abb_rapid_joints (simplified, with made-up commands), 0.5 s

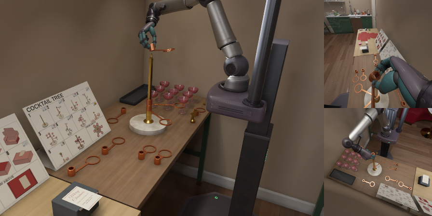R joints 15 33 -2 72 43 99 -70, 508 6 471, -51 25 -82, 47 88 -2, 20, tips 15 29 123, 23 67 125, 5 62 125, -11 43 56, -22 42 51. Torso joints 779. Base. Camera -151 1326 775, 37 -84 -41, -90 -42 6
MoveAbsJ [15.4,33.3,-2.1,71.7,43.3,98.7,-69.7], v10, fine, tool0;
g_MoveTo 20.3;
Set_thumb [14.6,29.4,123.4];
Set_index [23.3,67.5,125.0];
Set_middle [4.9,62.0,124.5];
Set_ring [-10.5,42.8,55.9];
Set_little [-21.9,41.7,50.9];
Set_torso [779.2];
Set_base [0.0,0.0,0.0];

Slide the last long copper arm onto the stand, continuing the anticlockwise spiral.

MoveAbsJ [15.2,33.2,-2.2,71.8,42.9,98.4,-69.8], v10, fine, tool0;
g_MoveTo 5.8;
Set_thumb [19.6,56.4,112.4];
Set_index [21.2,51.4,120.0];
Set_middle [5.5,50.0,118.8];
Set_ring [-10.7,43.1,55.6];
Set_little [-21.3,41.2,51.2];
Set_base [0.0,-0.1,0.0];
